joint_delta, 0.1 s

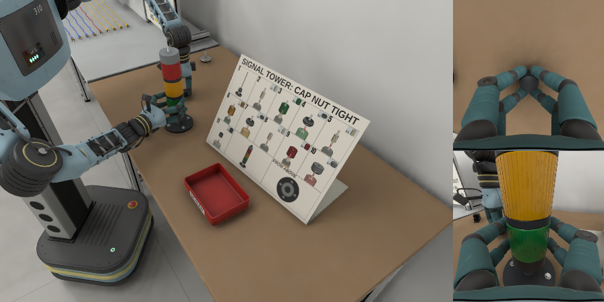R joints 56 30 -107 100 96 32 51, 437 109 96, 48 88 0, 88 -48 0, 49, tips 18 -33 131, 19 33 131, -19 33 131, -19 -33 131. L joints 93 63 -120 110 -99 64 150, 419 286 20, 0 0 -100, -20 98 0, 4, tips 19 10 131, 19 -10 130, -19 -8 130, -19 9 130. Torso joints 696. Base. Camera 724 -710 691, -10 71 -70, 99 14 0

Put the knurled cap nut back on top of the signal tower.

R500501500501500500498503t500497500i500503500m500503500r500497500 L545524514531527548494496t500497499i500506498m500505498r500495498 B500500500
